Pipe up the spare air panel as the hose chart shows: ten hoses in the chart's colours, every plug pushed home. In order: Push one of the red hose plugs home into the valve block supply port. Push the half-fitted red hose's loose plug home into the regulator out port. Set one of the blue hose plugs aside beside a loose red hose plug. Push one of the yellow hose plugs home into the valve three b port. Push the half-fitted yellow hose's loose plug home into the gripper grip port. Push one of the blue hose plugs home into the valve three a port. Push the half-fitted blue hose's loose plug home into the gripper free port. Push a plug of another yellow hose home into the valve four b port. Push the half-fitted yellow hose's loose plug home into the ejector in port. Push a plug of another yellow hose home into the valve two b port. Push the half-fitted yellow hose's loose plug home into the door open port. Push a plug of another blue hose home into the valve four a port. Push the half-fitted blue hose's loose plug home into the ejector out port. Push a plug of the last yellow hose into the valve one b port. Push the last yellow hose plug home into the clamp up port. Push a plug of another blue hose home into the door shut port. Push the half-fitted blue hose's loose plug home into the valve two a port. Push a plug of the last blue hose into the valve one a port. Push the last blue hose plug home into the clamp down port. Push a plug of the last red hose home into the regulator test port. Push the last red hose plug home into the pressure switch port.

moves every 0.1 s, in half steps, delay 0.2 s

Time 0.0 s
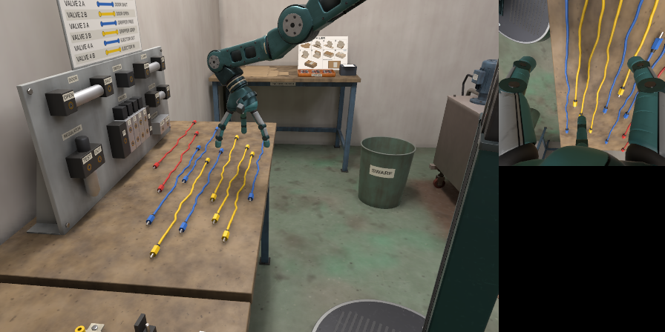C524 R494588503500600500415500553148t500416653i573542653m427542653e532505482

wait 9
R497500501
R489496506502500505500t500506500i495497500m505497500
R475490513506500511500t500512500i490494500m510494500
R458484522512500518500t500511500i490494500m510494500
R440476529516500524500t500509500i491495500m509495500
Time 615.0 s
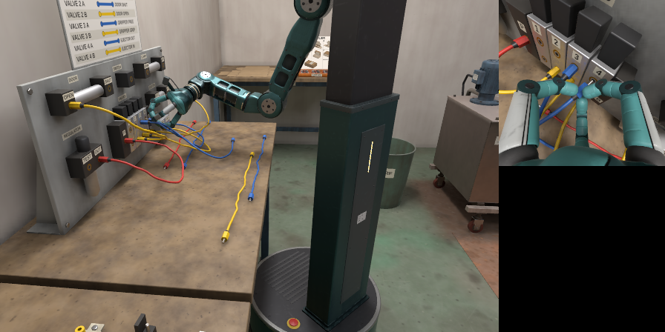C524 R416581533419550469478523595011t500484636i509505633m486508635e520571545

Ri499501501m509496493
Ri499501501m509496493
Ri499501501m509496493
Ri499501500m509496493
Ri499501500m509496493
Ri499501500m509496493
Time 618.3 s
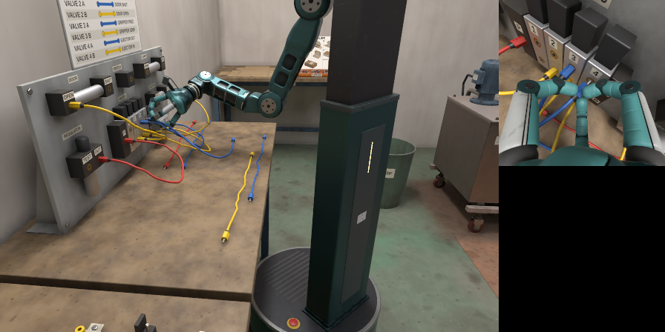C524 R416581534418549471479522595012t500484636i509505634m487508635e519571545

R496494505500504504500i497498497m511496492
R495498502500504504500m511496492
R495500502500502504500m511496493
Rm511496493
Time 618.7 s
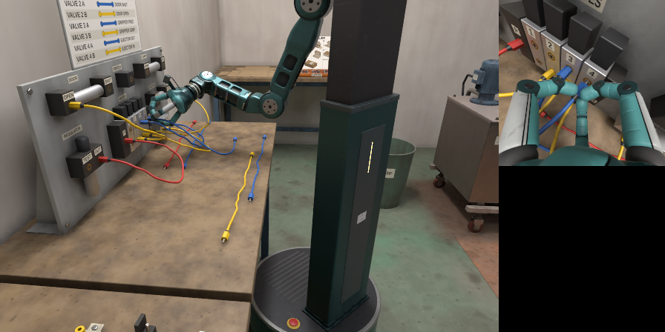C524 R416580534416547473481521596009t500484636i506503631m487508634e521572545

Rm511496492
Rm511496492
Rm511496492
Ri500500501m511496493
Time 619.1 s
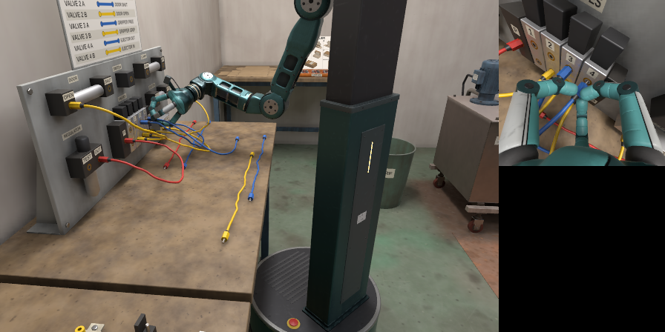C524 R415580534415546473481521596009t500484636i506503631m487508634e521572545

Rt500508495m511496493
Rm511496493
Rm511496493
Rm511496493
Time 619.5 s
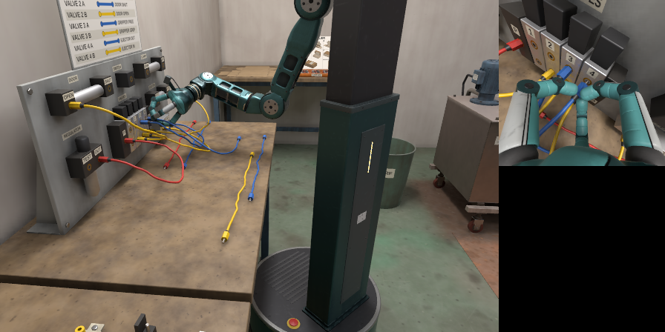C524 R415580534415546473481521596009t500484636i506503631m487508634e521572545

Rm510496493
Rm510496493
Rm510496493
Rm510496493
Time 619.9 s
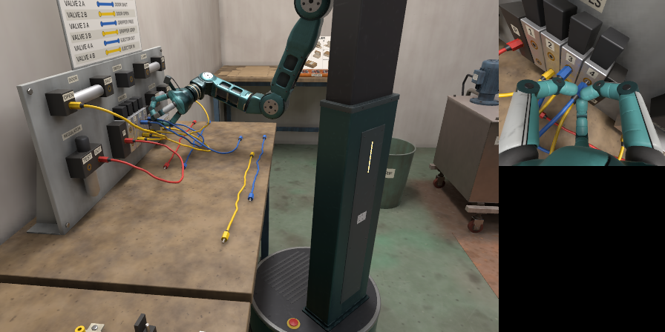C524 R415580534415546473481521596009t500484636i506503631m487508634e521572545

Rm510496493
Rt500508494m510496493
Rm510496493
Rm510496493
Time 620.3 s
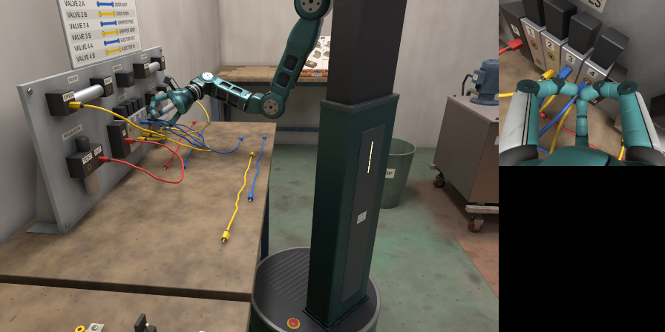C524 R415580534415546473481521596009t500484636i506503631m487508634e521572545

Rm510496493
Rm510496493
Rm510496493
Rm510496493
Rm510496493
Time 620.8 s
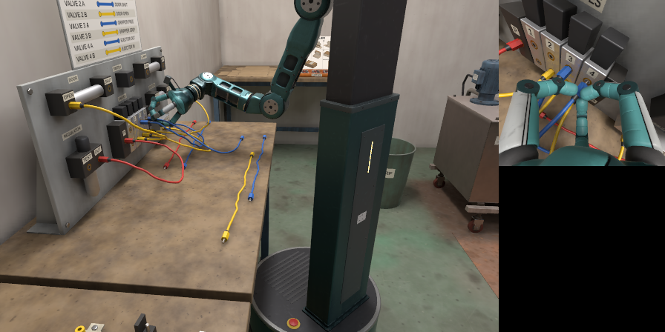C524 R415580534415546473481521596009t500484636i506503631m487508634e521572545

R492496503m510496493
Rm510496493
R491496505m510496493
R491496505m510495493
R489496506
R487496505
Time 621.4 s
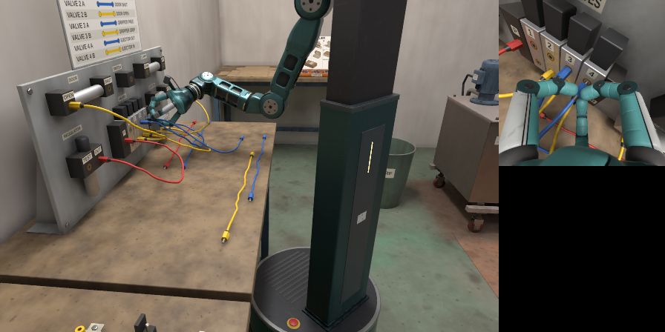C524 R415580534415546473481521596009t500484635i506503631m486508635e521572545

hold
hold
hold
hold
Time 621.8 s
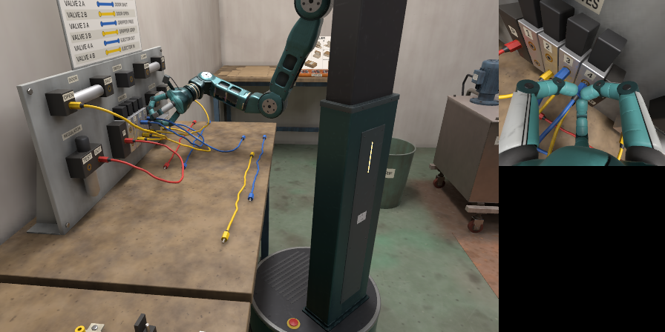C524 R414580535415546473481521596009t500484635i506504631m486508635e520571545

R490498502m510495493
Rm510495493
Ri500499500m510495494
Ri500499500m510495494
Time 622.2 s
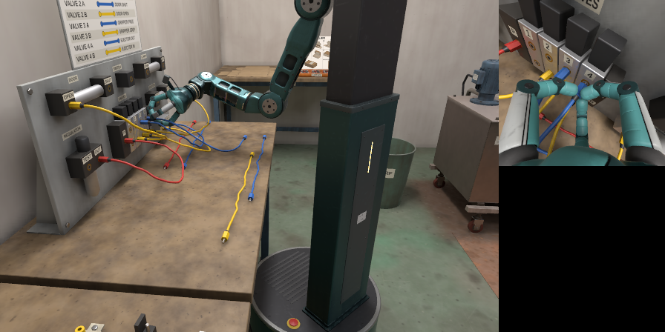C524 R414580535416546473481521596009t500484635i506503631m486508635e520571545

Ri500499500m510495494
Ri500499500m510495493
Ri500499500m510495493
Rt500505497m507497496
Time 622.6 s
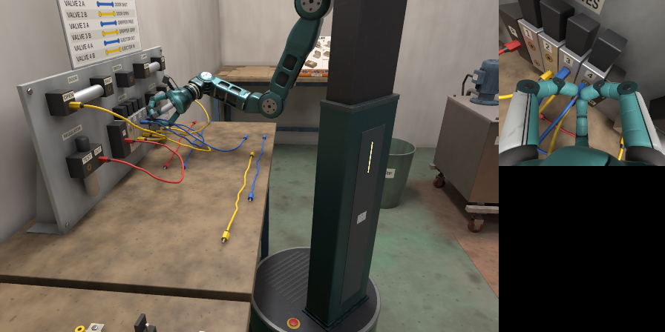C524 R414580535415546473481521596009t500484635i506503631m486508635e520571545

R497498503t500501500m501499500
R497500501t500499500i501500500m499500500
Rt500498500i502501500m499501500
R498500499m499501500
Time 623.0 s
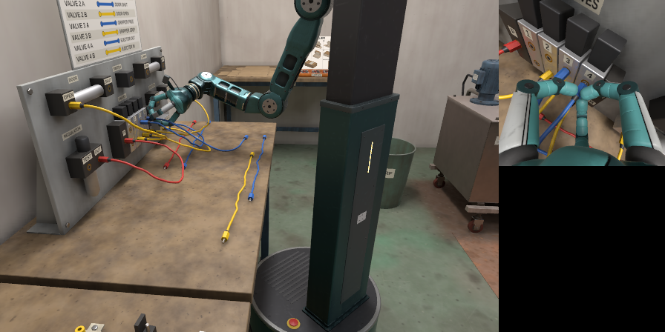C524 R414580535415546473481521596010t500484636i506503631m486508635e520571545

hold
R503500499
hold
hold
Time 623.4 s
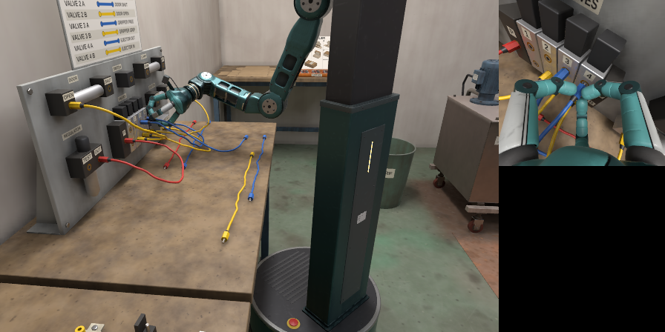C524 R414580535415546473481521596013t500482635i508504631m485509635e520571545

hold
R502500501
R504500500
R507500499500504504500
R510500498501508507500m501499500
R513502495502510510500i505503502m500500501
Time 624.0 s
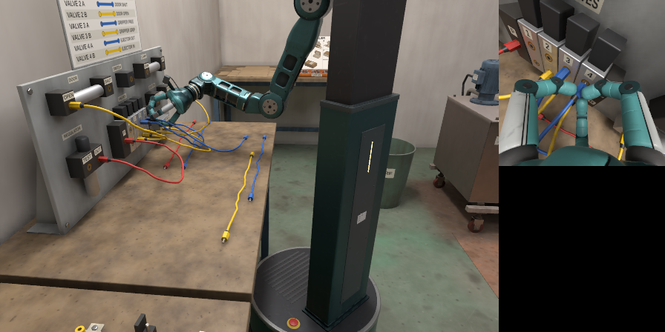C524 R415580535415546473481521596013t500482635i508504631m485509635e521572545

R516504494502512512500t500500501i506504504
R513506495500510511500i506504504
R506504496
R501502498501502503500i503501501
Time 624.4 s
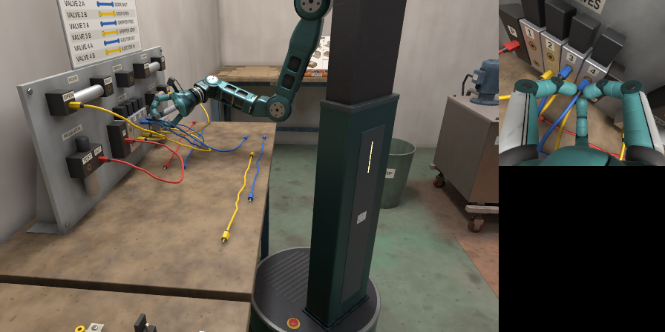C524 R417580534410540480487519597016t500482636i511506633m485509636e528574542

Ri502501501
hold
hold
hold
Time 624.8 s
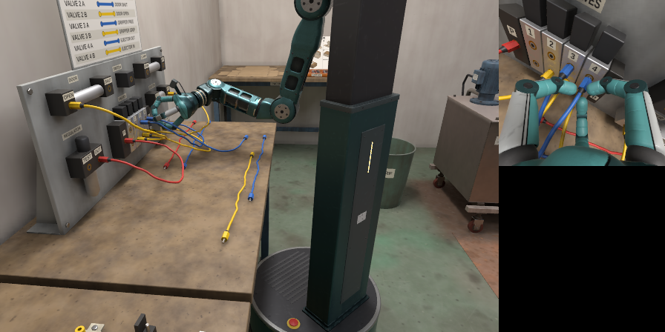C524 R418580534409537483489518598019t500482636i515509636m485509636e530575541

Rt500505500i496498500m504498500
hold
Ri496498500
Rt500504497i494497496m505497496
Rt500501500i499499500m501500500
Rt500503499i496498498m504498498
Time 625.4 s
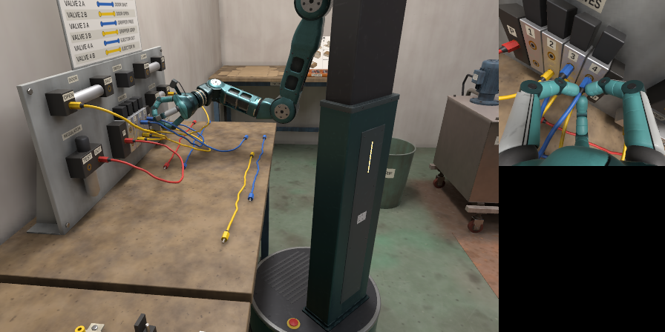C524 R418580534409537483489518598011t500487636i512507636m488507636e530575541

Rt500502499
hold
R497500501t500502499m503498499
R493498501i500500501m502499499
R488498504t500501500m501499500
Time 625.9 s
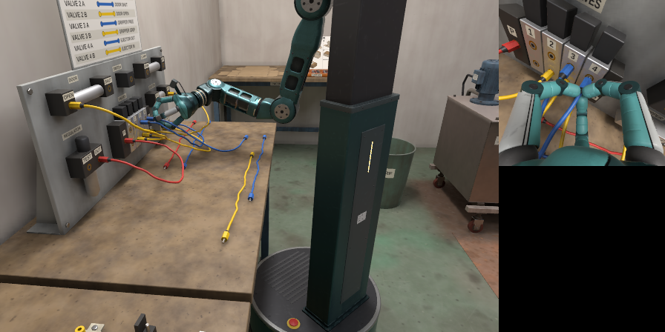C524 R418580534409537483489518598006t500488636i509505634m490506635e530575541

R482498506i501501501
R476498505
R472500506t500500501i502501502m501499500
R470500505t500500501
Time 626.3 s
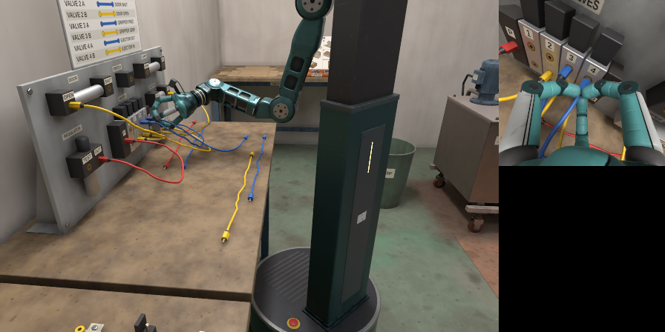C524 R417580534409537482489518598006t500488635i508504633m489506636e529574541

R469500507t500502500i500500502m504498499
R476500505t500503500i499500501
R475500507t500505499i497498500m507496497
R475498507t500505498i497498499m508495496
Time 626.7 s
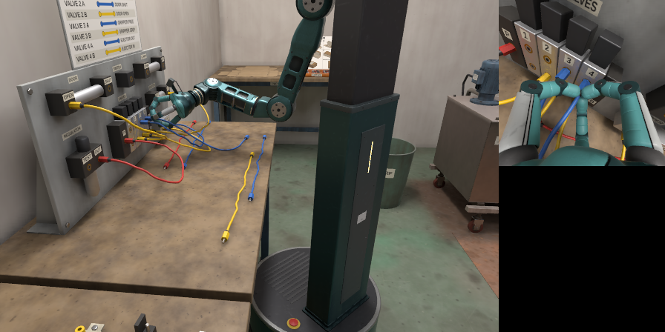C524 R415580534409537482488519598006t500488635i507504633m489507635e527574542

hold
R475496509m508496496
hold
R476494510
hold
R483494510
R491494507
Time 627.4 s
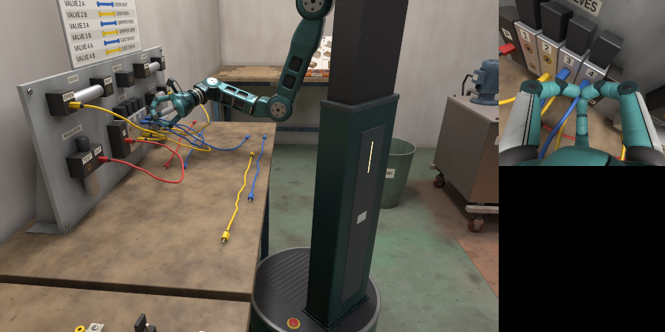C524 R415580534409538482488519598005t500488635i507504632m489507635e526574542

R495496507
Rt500504499i499499500m507496497
Rt500503499i500500501m505497498
Rt500502499i502501501m504498498
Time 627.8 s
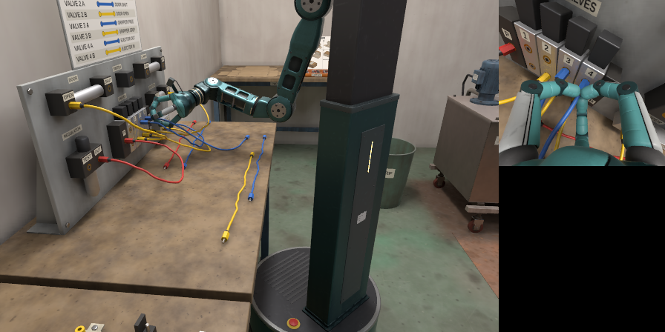C524 R415579534409538482488518598005t500488635i506504633m489506636e527574542

Rt500502499i502501501m503498498
R494498504t500501500i503502502m502499499
R498496504t500496501i507504502m497502500
R500498504t500490502i512507503m492505501
R504500502t500488502i512507502m491505500
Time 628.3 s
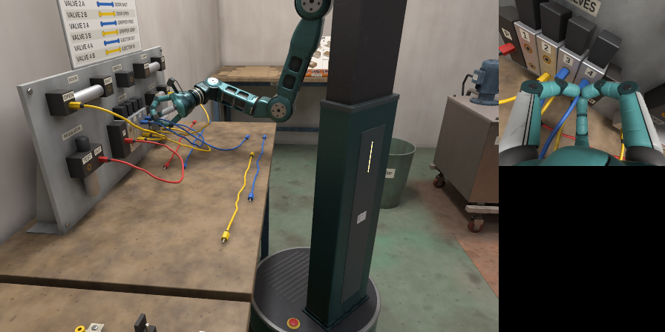C524 R416579535409538482489518598006t500488636i508504634m489506636e527574542

R508502497t500492500
R512500496m496502500
R515498500
R516494504
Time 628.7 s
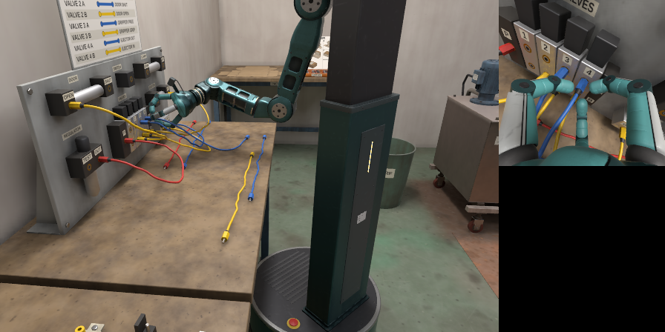C524 R416579535409537483489518598029t500476638i520511637m481511636e528574542

R522486509
R535476515
R544478520500504496500
R544490525503512488500
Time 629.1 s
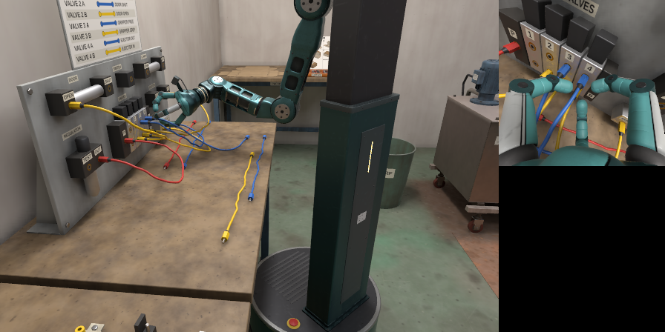C524 R420578536409537483489518598032t500476637i521512637m479512637e531575541

R543506527505520483500
R540514528503524482500
R539516527501526481500
R538516529501530481500
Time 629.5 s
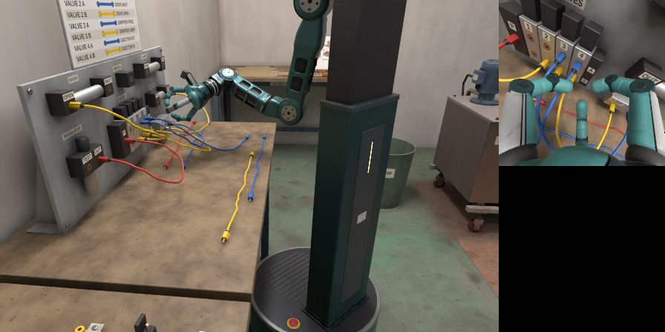C524 R430576541411544491498517599032t500476637i521512637m479512637e538576540

R540516530503530482500
R542518528503530482500
R542518528501530481500
R543520527501530481500
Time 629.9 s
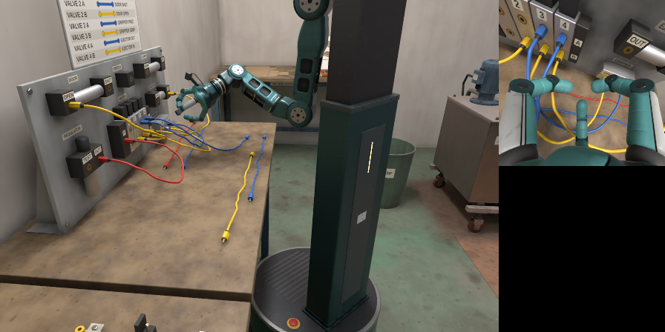C524 R439580548418557510522514597032t500476637i521512637m479512637e545577536

R545520527501530481500
R547522528503530482500
R547522528503532482500
R547520528503532482500
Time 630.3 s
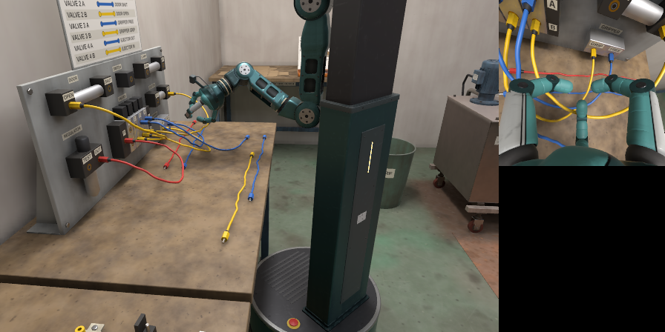C524 R449584555431567528544508589032t500476637i521512637m479512637e551577534

R547518528503532482500
R549520527503532482500
R549518527502532484500
R549518527502532484500
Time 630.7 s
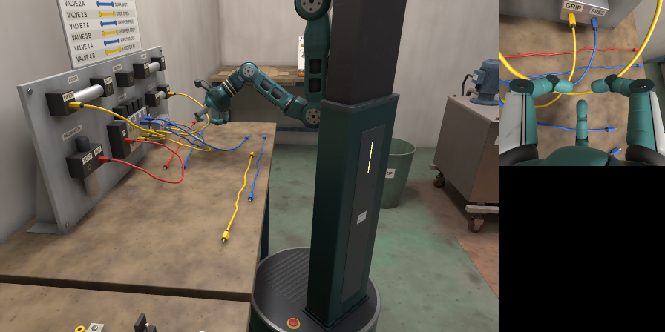C524 R459589562450575544565499576032t500476637i521512637m479512637e556577533

R549518527502532484500
R550518525504532484500
R550520525504532484500
R551520523504532484500
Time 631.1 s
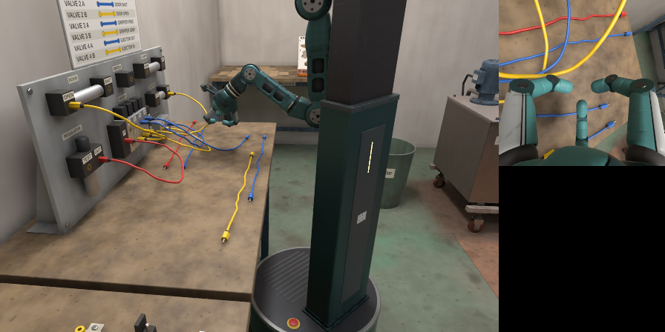C524 R471593568471579555580489558032t500476637i521512637m479512637e558577532

R549520523504532484500
R550520521504532484500
R547522522505530487500
R545522521505528489500
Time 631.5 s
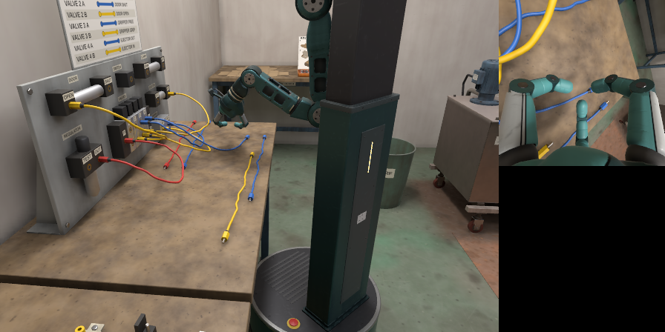C524 R483598574495579561590477537032t500476637i521512637m479512637e560576532

R539526521506524492500
R531530519505520493500
R521528517504512495500
R512522512
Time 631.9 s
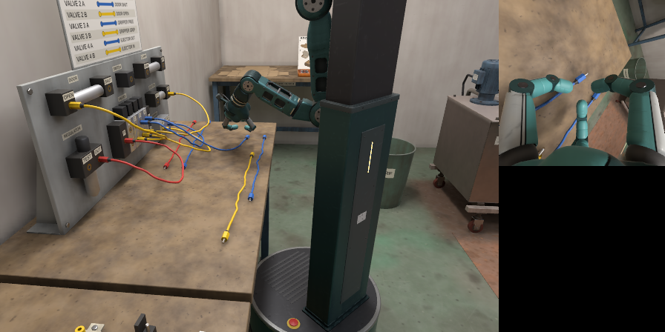C524 R493603579514576563594469516032t500476637i521512637m479512637e562576532

R506516507500502500500
hold
hold
hold
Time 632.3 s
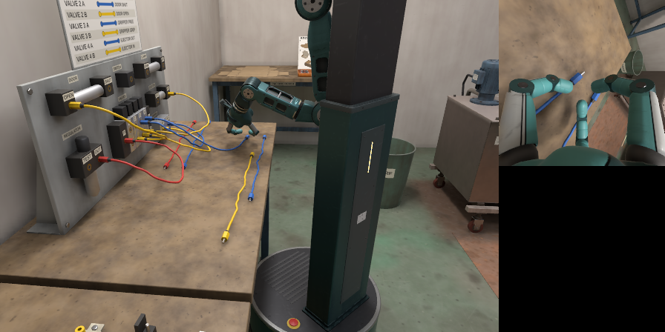C524 R497608581520575564594467510032t500476637i521512637m479512637e564576531

hold
R500506506500502500500
R499514513500504500500
R499522517500504500500
R500528520500506500500
R500528515
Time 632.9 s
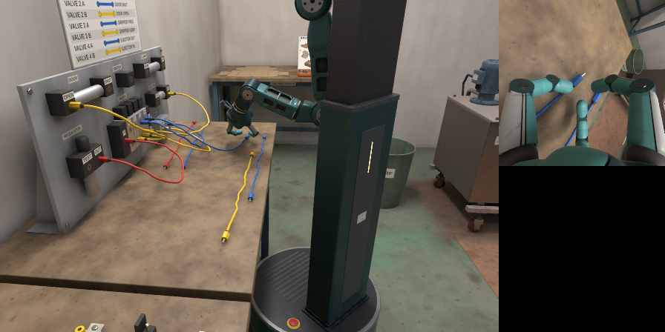C524 R497609583521575563594467509032t500476637i521512637m479512637e563576531

R500524511500502500500
R500518504
R501512503
hold
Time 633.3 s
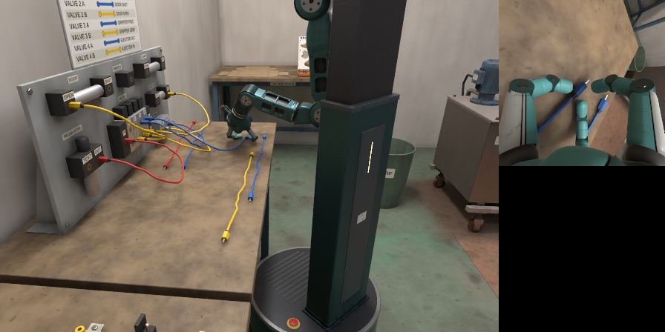C524 R497615586523575562594466506032t500476637i521512637m479512637e562576530

Rt500499500
hold
hold
R502502501
R502498501t500498501
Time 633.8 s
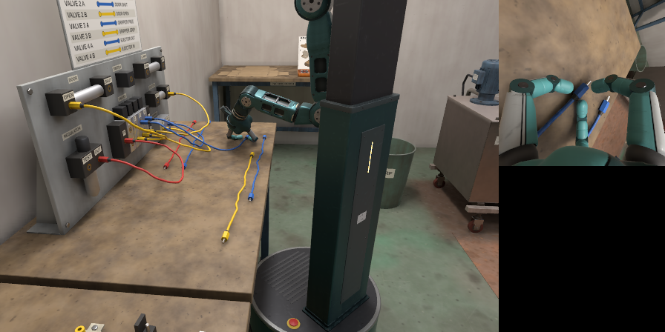C524 R496616586522575562594467506031t500477636i521512637m479512636e562576530

hold
hold
R500504500
R500508500
hold
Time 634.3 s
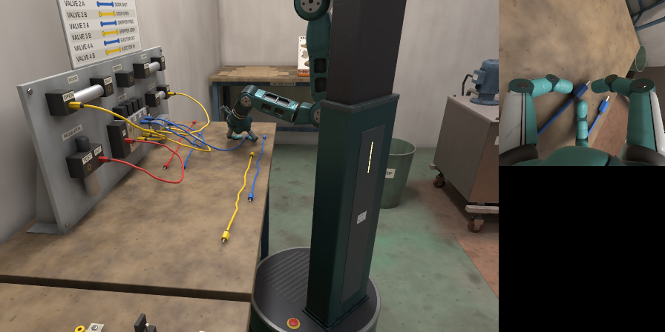C524 R497616586523575562594467506032t500475636i521512637m479512636e562576530

R502508501t500499501
hold
hold
Rt500505500i495497499m504497500
Rt500511500i490494499m509495500
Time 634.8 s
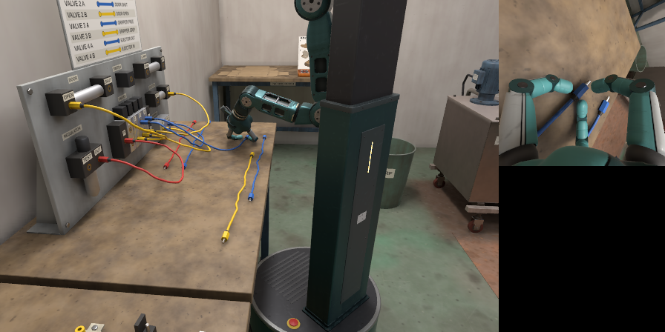C524 R497616586522575562594467506032t500476636i521512637m479512636e562576530

Rt500502499i497498498m502499499
Rt500504497i494496496m506496496
Rt500507495i490494493m510494493
hold
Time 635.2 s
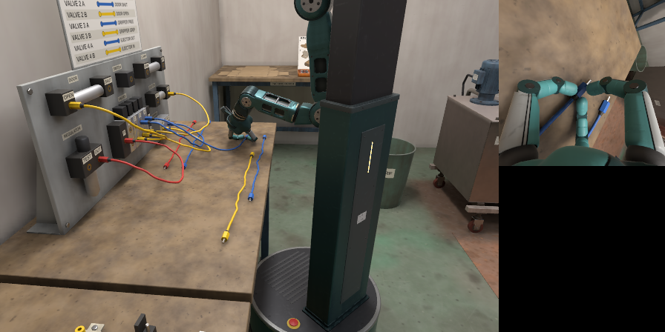C524 R497616586522575562594467506018t500483635i515509635m485509635e562576530

hold
Rt500507496i497499499
hold
Ri500500501
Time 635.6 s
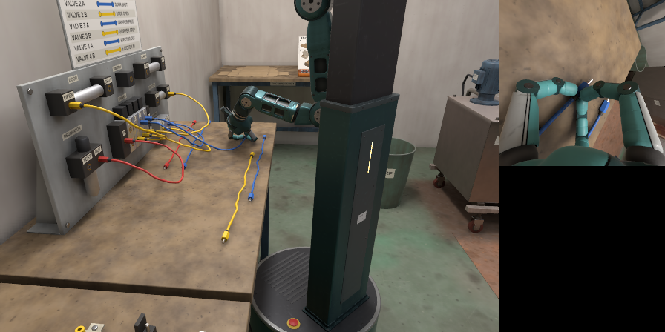C524 R497616586523575562594467506009t500483635i505503629m487508634e562576530

hold
hold
hold
hold
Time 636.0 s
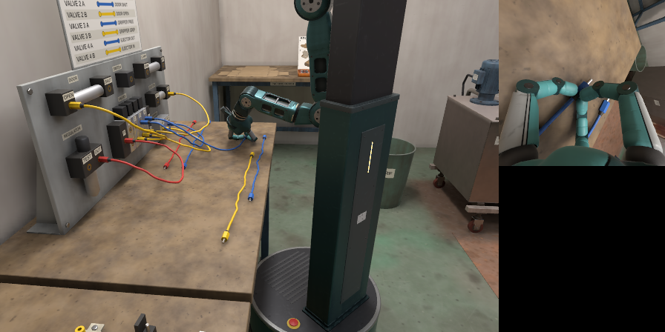C524 R497616586523575562594467506009t500484635i505503630m487508635e562576530

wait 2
R499496502
R499488502
R500478500i502501502m507496496
R500472500t500505497i503502503m506497497
R500472500
R500476500t500503498i504503503m503498498
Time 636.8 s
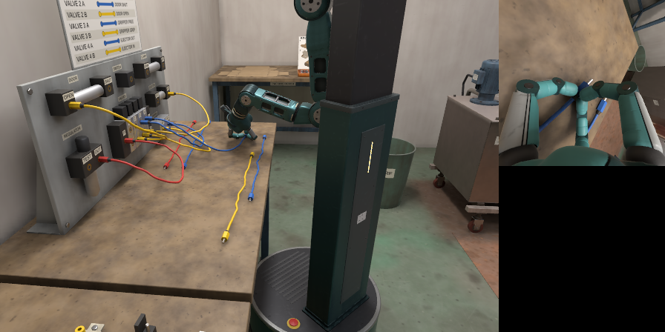C524 R497614587523575562594467506009t500484635i505503630m486508635e562576530

R500486500
Ri502501501
hold
hold
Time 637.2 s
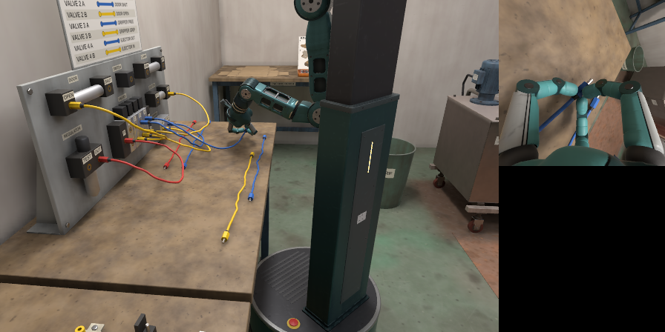C524 R497609586523575562594467506012t500484635i509505634m486508636e561576531

R496490500500498500500
R491476501501496498500
R478460500502488496500
R468448500503478493500
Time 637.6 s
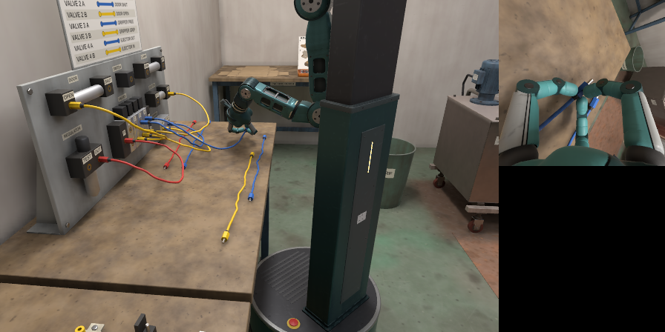C524 R496608587522575563594467506012t500484635i510506634m486508636e560576531

R462442497506472492500
R458444496506470492500
R455446494506468492500
R456448492506466492500i500500499m504497496
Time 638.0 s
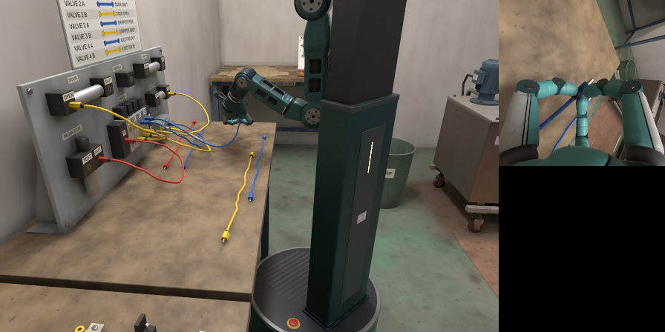C524 R490598586516572567591462519012t500484635i510506634m486508636e554577533

R454454490503466493500t500504498i499499499m505497496
R454460490502466496500t500505497i498499498m507496495
R453464489501466498500i497498498m508496495
R452468486500468500500t500506496i497498498m509495494
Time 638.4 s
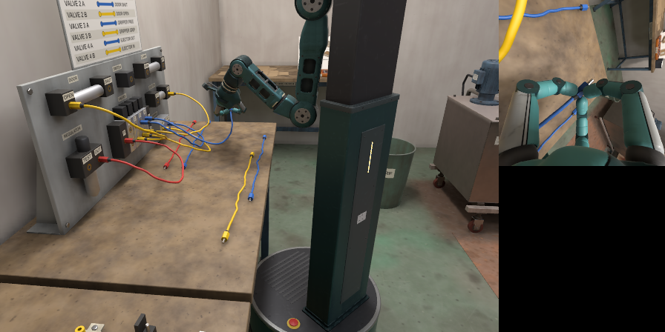C524 R480586585502569573581456539012t500484635i510506633m486508635e545577536

R450472486497468503500t500507495i496498498m510494493
R448476485493466506500i498499499
R447480487492468508500
R447484487492468508500i500500501
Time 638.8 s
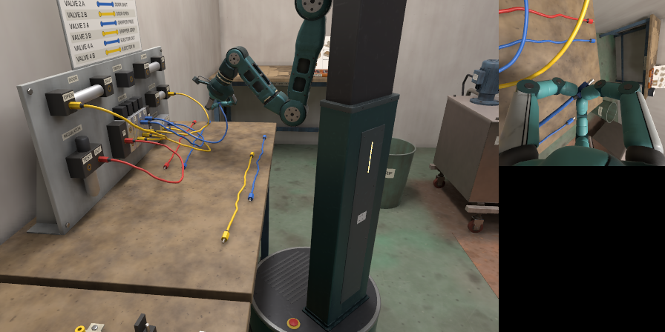C524 R469579581484569571568456558010t500484635i507504631m487508635e537576538

R450486486492468510500t500505497i504502504m506496495
R452488486492468510500m506496495
R453490487494468508500m506496495
R456492486494468508500i501501501m506496495
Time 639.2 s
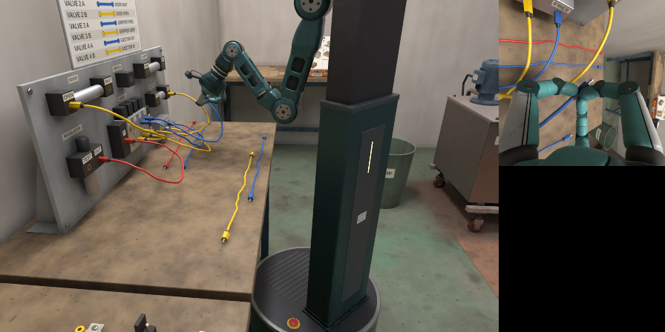C524 R456575578463571560554463576009t500484635i506504631m487508635e531575541

R459494485492468510500
R460494488492468510500
R462496488492468510500
R466496488492468510500
